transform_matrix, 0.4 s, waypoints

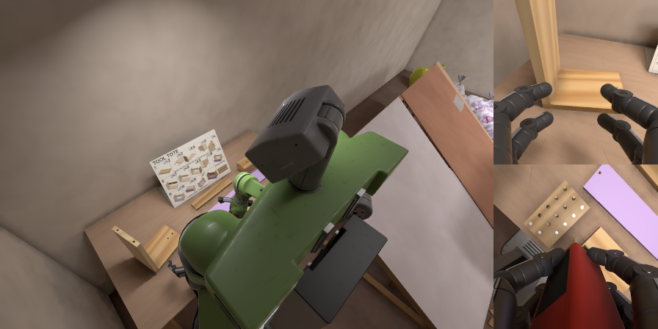R 308 -53 235, 15 9 -98, 74 -67 5, 21, tips 20 -17 145, 18 19 145, -18 16 145, -18 -16 145. L 360 228 138, 87 31 -39, 34 -94 0, 50, tips 18 33 146, 18 -33 147, -18 -33 147, -18 33 147. Base. Camera -98 296 1158, 48 -48 -74, -68 -73 3
right matrix: 0.651 0.744 0.152 0.308 0.740 -0.666 0.091 -0.053 0.169 0.053 -0.984 0.235; gripper: 0.021; thumb: 0.020 -0.017 0.145; index: 0.018 0.019 0.145; middle: -0.018 0.016 0.145; ring: -0.018 -0.016 0.145
left matrix: 0.366 0.342 0.866 0.360 0.135 -0.940 0.314 0.228 0.921 0.002 -0.390 0.138; gripper: 0.050; thumb: 0.018 0.033 0.146; index: 0.018 -0.033 0.147; middle: -0.018 -0.033 0.147; ring: -0.018 0.033 0.147
base: 0.000 0.000 0.000

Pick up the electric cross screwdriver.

right matrix: 0.650 0.744 0.151 0.308 0.741 -0.666 0.092 -0.052 0.169 0.052 -0.984 0.236; gripper: 0.006; thumb: 0.017 0.015 0.126; index: 0.022 -0.030 0.107; middle: -0.014 -0.030 0.112; ring: -0.014 0.030 0.111
left matrix: 0.366 0.342 0.865 0.360 0.135 -0.940 0.314 0.229 0.921 0.002 -0.390 0.138; thumb: 0.018 0.032 0.147
base: -0.006 0.081 -0.052
